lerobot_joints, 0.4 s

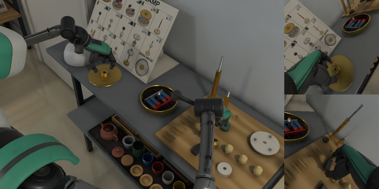R joints 73 69 -61 101 66 -61 25, 583 -322 26, -1 0 -100, 99 13 -1, 28, tips 15 17 124, 15 75 125, 6 43 74, -10 40 66, -21 39 60. L joints 64 45 -48 103 60 -72 12, 577 143 25, 0 0 -100, -85 53 0, 29, tips 15 -17 124, 15 -77 125, 6 -44 75, -10 -40 66, -21 -39 59. Torso joints 195. Base. Camera -13 -540 770, 55 45 -71, 64 -77 1
{"right_j1.pos": 73.1, "right_j2.pos": 69.0, "right_j3.pos": -61.1, "right_j4.pos": 101.1, "right_j5.pos": 66.5, "right_j6.pos": -61.1, "right_j7.pos": 25.2, "right_grip.pos": 29, "right_thumb_x.pos": 14.7, "right_thumb_y.pos": 16.8, "right_thumb_z.pos": 124.4, "right_index_x.pos": 14.6, "right_index_y.pos": 75.4, "right_index_z.pos": 125.4, "right_middle_x.pos": 6.3, "right_middle_y.pos": 43.4, "right_middle_z.pos": 74.3, "right_ring_x.pos": -9.9, "right_ring_y.pos": 40.0, "right_ring_z.pos": 66.3, "right_little_x.pos": -21.1, "right_little_y.pos": 38.9, "right_little_z.pos": 59.6, "left_j1.pos": 63.7, "left_j2.pos": 45.3, "left_j3.pos": -47.8, "left_j4.pos": 102.9, "left_j5.pos": 59.8, "left_j6.pos": -71.6, "left_j7.pos": 12.5, "left_grip.pos": 30, "left_thumb_x.pos": 14.9, "left_thumb_y.pos": -16.8, "left_thumb_z.pos": 123.9, "left_index_x.pos": 15.0, "left_index_y.pos": -77.4, "left_index_z.pos": 125.0, "left_middle_x.pos": 6.3, "left_middle_y.pos": -43.5, "left_middle_z.pos": 74.6, "left_ring_x.pos": -9.9, "left_ring_y.pos": -39.9, "left_ring_z.pos": 66.0, "left_little_x.pos": -21.4, "left_little_y.pos": -39.5, "left_little_z.pos": 59.4, "t1.pos": 195.2, "forward.pos": 0.0, "left.pos": 0.0, "turn_left.pos": 0.0}

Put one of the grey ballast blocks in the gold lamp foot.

{"right_j1.pos": 72.4, "right_j2.pos": 69.2, "right_j3.pos": -61.3, "right_j4.pos": 101.2, "right_j5.pos": 65.8, "right_j6.pos": -60.4, "right_j7.pos": 26.0, "right_grip.pos": 20, "right_thumb_x.pos": 14.8, "right_thumb_y.pos": 23.2, "right_thumb_z.pos": 124.5, "right_index_x.pos": 14.6, "right_index_y.pos": 71.9, "right_index_z.pos": 125.5, "right_middle_x.pos": 6.2, "right_middle_y.pos": 44.0, "right_middle_z.pos": 74.3, "right_ring_x.pos": -10.0, "right_ring_y.pos": 40.0, "right_ring_z.pos": 66.3, "right_little_x.pos": -20.8, "right_little_y.pos": 38.8, "right_little_z.pos": 59.7, "left_j1.pos": 63.7, "left_j2.pos": 45.3, "left_j3.pos": -47.8, "left_j4.pos": 102.8, "left_j5.pos": 59.8, "left_j6.pos": -71.6, "left_j7.pos": 12.4, "left_grip.pos": 30, "left_thumb_x.pos": 14.7, "left_thumb_y.pos": -16.6, "left_thumb_z.pos": 123.9, "left_index_x.pos": 15.0, "left_index_y.pos": -77.5, "left_index_z.pos": 124.9, "left_middle_x.pos": 6.2, "left_middle_y.pos": -43.5, "left_middle_z.pos": 74.7, "left_ring_x.pos": -9.9, "left_ring_y.pos": -40.0, "left_ring_z.pos": 65.4, "left_little_x.pos": -21.0, "left_little_y.pos": -39.7, "left_little_z.pos": 59.7, "t1.pos": 195.2, "forward.pos": 0.1, "left.pos": 0.0, "turn_left.pos": 0.0}
